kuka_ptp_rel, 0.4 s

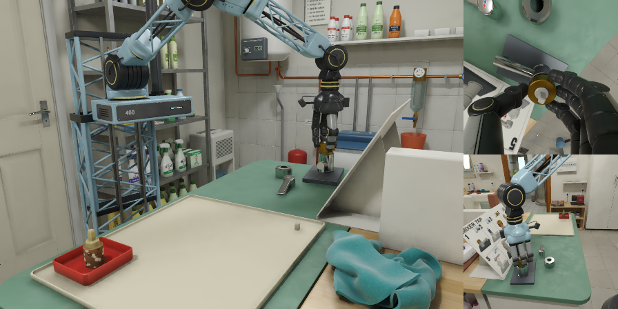R joints -2 57 44 83 -43 58 -80, 743 370 974, 0 0 -100, -72 69 0, 44, tips 0 -33 176, 30 21 177, 0 35 178, -30 20 176. Torso joints 582. Camera 1378 -645 1216, -72 65 -23, 68 74 -2

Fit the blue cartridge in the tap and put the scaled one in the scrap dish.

PTP_REL {A1 -4.10, A2 -3.01, A3 -7.85, A4 0.50, A5 7.52, A6 -3.37, A7 35.24}
GRIP(29.3)
SET_thumb({thumb_x 0.0, thumb_y 1.5, thumb_z -0.6})
SET_index({index_x 0.0, index_y -1.7, index_z -0.3})
SET_middle({middle_x 0.0, middle_y 1.0, middle_z 0.9})
SET_ring({ring_x 0.0, ring_y -1.0, ring_z -0.4})
